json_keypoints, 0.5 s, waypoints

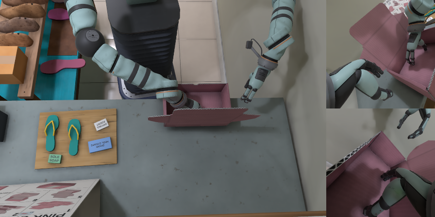R 553 106 13, 5 0 -100, 40 92 2, 81, tips 14 -7 102, 18 89 104, 3 90 105. L 556 295 144, 10 -14 -98, -86 49 -16, 44, tips 13 -11 105, 18 -68 105, 4 -68 106. Base. Camera 857 -96 981, -33 10 -94, 18 98 4
{"right": {"points": [547.0, 105.9, 132.9, 532.7, 60.2, 11.9, 573.0, 152.4, 14.2], "thumb": [14.5, -6.6, 102.1], "index": [17.8, 88.9, 103.9], "middle": [3.3, 90.0, 105.2]}, "left": {"points": [544.4, 312.8, 261.7, 528.7, 311.4, 138.4, 583.8, 279.6, 148.6], "thumb": [12.5, -10.9, 104.7], "index": [18.2, -67.8, 105.2], "middle": [3.8, -68.1, 105.6]}, "base": [0.0, 0.0, 0.000]}

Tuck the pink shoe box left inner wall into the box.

{"right": {"points": [546.7, 105.2, 127.4, 531.9, 59.3, 6.7, 571.8, 150.8, 8.3], "thumb": [14.5, -5.6, 102.1], "index": [17.7, 89.1, 103.8], "middle": [4.3, 87.5, 106.1]}, "left": {"points": [550.3, 346.4, 271.6, 543.5, 319.0, 150.7, 606.1, 317.9, 164.4], "thumb": [12.8, -10.1, 104.7], "index": [18.1, -67.3, 105.3], "middle": [2.9, -67.2, 104.7]}}
